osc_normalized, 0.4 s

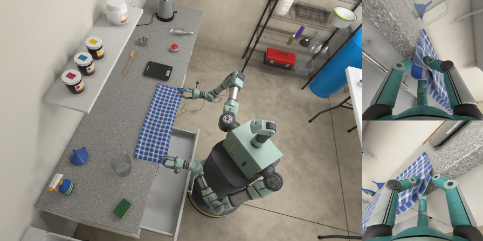R 49 -702 921, 73 -68 -9, -28 -17 -95, 15, tips 0 -14 147, 14 8 146, -14 8 147. L 467 -283 910, 70 -71 -6, 4 -5 100, 0, tips 0 9 148, 5 -6 145, -4 -5 147. Camera 765 154 2348, -34 -38 -86, -84 53 10

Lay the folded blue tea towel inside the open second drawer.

[-0.012, -0.009, -0.005, 0.026, -0.023, 0.000, 1.00, 0.000, 0.039, 0.000, -0.027, -0.021, 0.001, 0.034, -0.024, 0.002, 0.000, 0.000, 0.000, 0.000, 0.000, 0.000, 0.46, 0.000, 0.000, 0.000, 0.000, 0.000, 0.000, 0.000, 0.000, 0.000]
